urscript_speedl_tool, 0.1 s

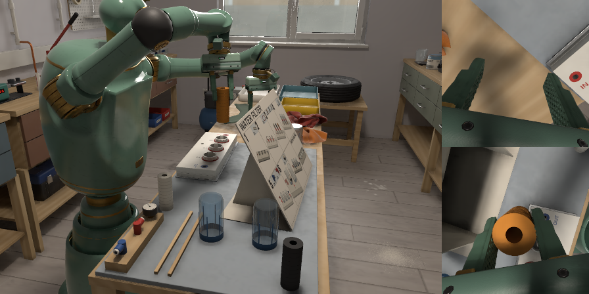R 6 251 1067, 7 94 -35, -98 0 -20, 37. L 152 375 1400, 0 100 0, -96 0 -27, 68. Base. Camera 539, 0 36 93, 100 0 0

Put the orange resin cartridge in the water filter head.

speedl(in_tool([-0.226, 0.048, 0.107, -0.11, 0.00, 0.28]), a=5) # right
rq_move(191) # right
speedl(in_tool([0.000, 0.000, 0.000, 0.00, 0.00, 0.00]), a=5) # left
rq_move(98) # left
set_base([0.000, 0.000, 0.00])
